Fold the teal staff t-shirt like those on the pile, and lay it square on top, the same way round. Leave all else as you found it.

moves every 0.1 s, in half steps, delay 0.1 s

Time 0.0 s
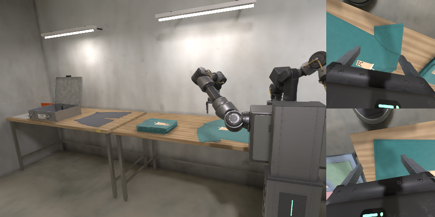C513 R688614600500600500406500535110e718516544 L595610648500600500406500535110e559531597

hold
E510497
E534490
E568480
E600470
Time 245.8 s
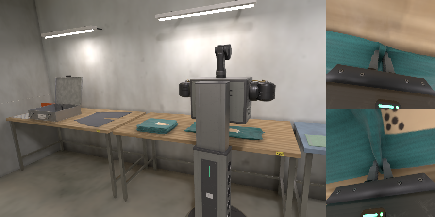C513 R609662669500600500588500452014e659564649 L633662713500600500588500452013e579564710

R502506499500500500493 L498508501500500500493
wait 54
R500502500 L500502500
R498496501 L501496502501498502500
R498490501 L501490502
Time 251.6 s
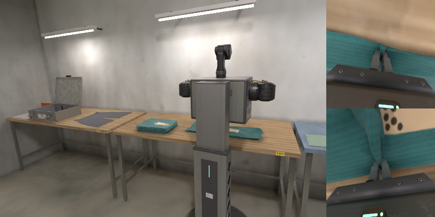C513 R609662669500600500588500452008e659564649 L632661713500600500588500452007e579564710

R500482500 L501482502
R499474498 L500474500
R499468498 L500468500
R500466500 L501466502
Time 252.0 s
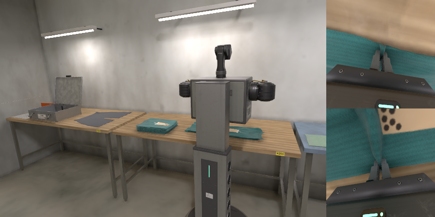C513 R608658669500600500588500452008e659561649 L633658713500600500588501452007e578561710

R500468500 L501466502
R499470498 L503470501
R499474498 L503474501
R499484498 L500484500
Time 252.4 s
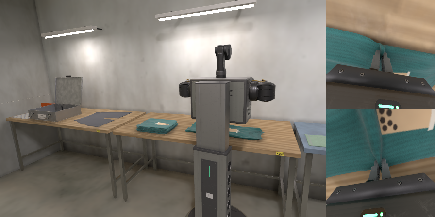C513 R608651669500600500588500452008e660557649 L633651714500600500588500452007e578557711

hold
hold
R500500500
hold
R500496500 L499498498
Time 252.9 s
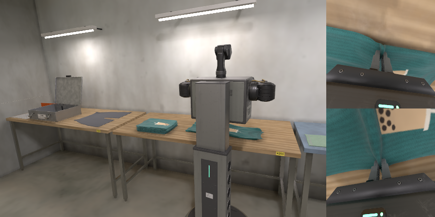C513 R608650669500600500588500452008e660556649 L633650714500600500588501452007e578556711

R500488500e498486501 L499488498e500486500
R500476500e498474501 L500476500e500474500
R499464498e500464500 L500462500e500464500
R501454497e500456500 L499452498e498456501
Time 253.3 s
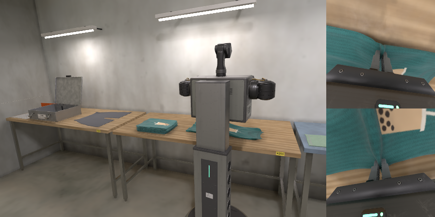C513 R608646669500600500588500452008e660552649 L633646714499600500588501452007e578552711

R500440500e502444499 L500440500e499444498
R500444500e500446500 L500444500e500446500
R499450498e500450500 L500450500e500452500
R501454497e500454500 L500454500e500454500
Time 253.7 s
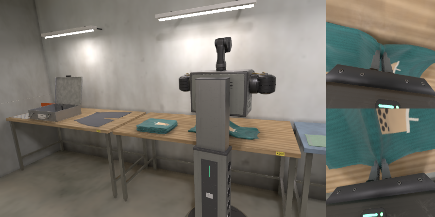C513 R608635669500600500588500452008e660541649 L633635714500600500588501452007e577541711

R500454500e500454500 L500454500e501454502
R500454500e500454500 L502454499e503454501
R500454500e498454501 L501454497e500454500
R499456498e498456501 L499456498e500456500
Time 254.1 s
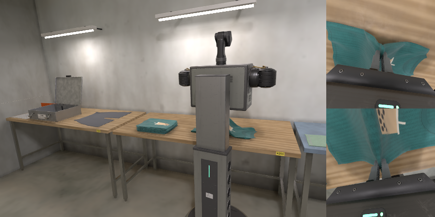C513 R608626669500600500588500452008e660532649 L633626713500600500588501452007e578532711

R500454500e500456500 L500454500e500454500
R500456500e500456500 L500454500e500456500
R500458500e500458500 L500458500e501458502
R500456500e500456500 L500456500e500458500
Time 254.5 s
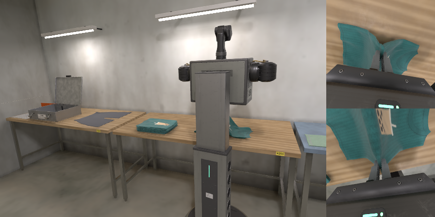C513 R608617669500600500588500452008e660524649 L633617714500600500588501452007e577524711

R499458498e500458500 L500458500e502456499
R500458500e498458501 L500458500e500456500
R499464498e498462501 L499464498e502460499
R500474500e498470501 L499474498e502470499
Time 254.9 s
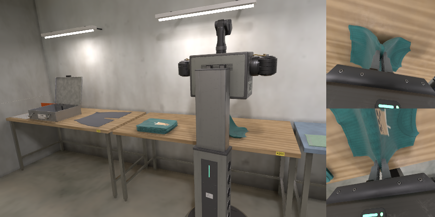C513 R608609669500600500588500452008e660515649 L633609714500600500588501452007e578515711

R500486500 L500486500
hold
hold
hold
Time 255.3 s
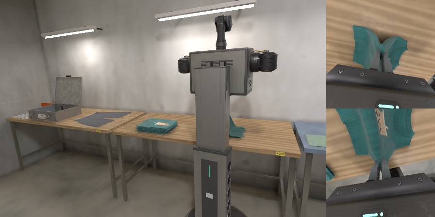C513 R608608669500600500588500452008e660514649 L633608714499600500588501452007e578514711

hold
hold
hold
R499492498 L500492500
R499486498 L500486500499500498500
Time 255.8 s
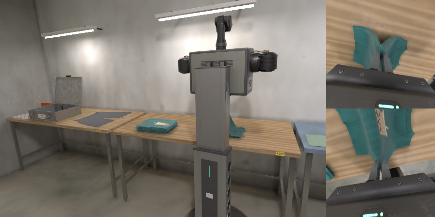C513 R608608669500600500588500452008e660513649 L633608714500600500588501452007e578513711

R500480500 L502480499
R500476500 L499476498
R499472498 L500472500
R501470497 L500470500e501470497
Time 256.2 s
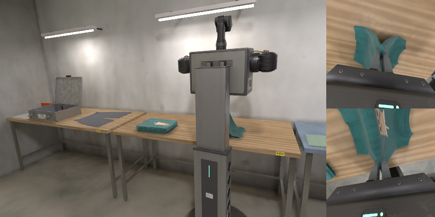C513 R608604669500600500588500452008e661510649 L633604714500600500588500452007e576511711

R502468499 L502468499e502460496
R500466500e496460498 L502464499
R500464500e494448497 L500462500
R499462498 L497462499
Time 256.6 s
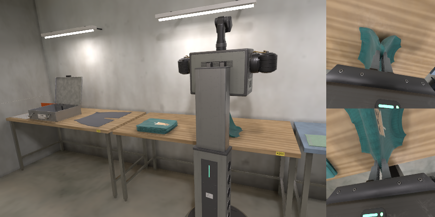C513 R608597669500600500588500452008e660503649 L633597714500600500588500452007e576504711

R499460498500498500500 L497460499
R500460500 L500460500
R500460500 L502458499
R500460500 L502460499e499462494
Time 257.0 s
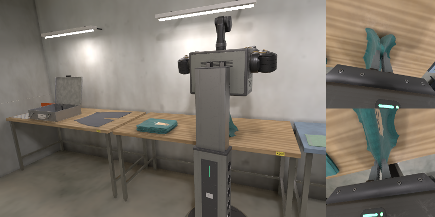C513 R608590669500600500588500453008e661497648 L633590714501600500588500452007e575499711

R500458500 L500458500e501452490
R500458500e495456491 L499458498
R499460498e491446489 L499460498
R499460498 L500460500
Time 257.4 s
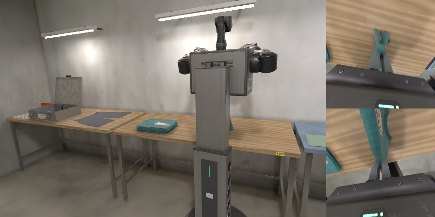C513 R608582669500600500588500453008e661489646 L633582714500600500588500452007e575491709

R499462498 L500462500
R502464499 L500464500
R503468501 L500468500
R500470500 L500470500e499472491
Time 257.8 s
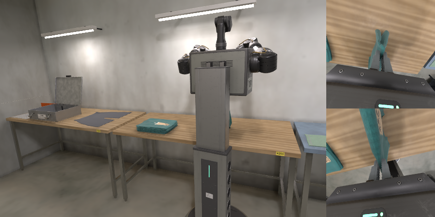C513 R608575669500600500588500453008e661484645 L633575714500600500588500452007e574487708

R499472498 L500470500e502466487
R499472498 L499474498e502468487
R499476498 L499476498
R500482500 L502482499
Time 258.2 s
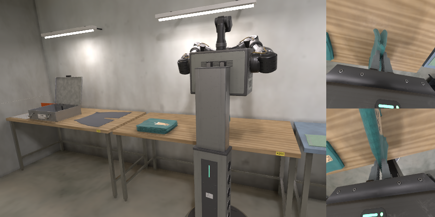C513 R608569669500600500588500453008e661480643 L633570714500600500588500452007e574481706

L500488500
L500496500
R500498500
hold
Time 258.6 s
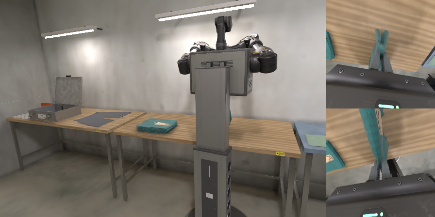C513 R608568669500600500588500453008e661479643 L633568714500600500588500452007e574480706

hold
hold
hold
hold
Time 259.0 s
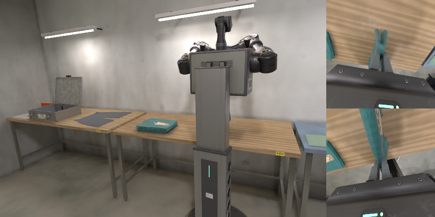C513 R608568669500600500588500453008e661479643 L633568714500600500588500452007e574480706

hold
hold
hold
hold
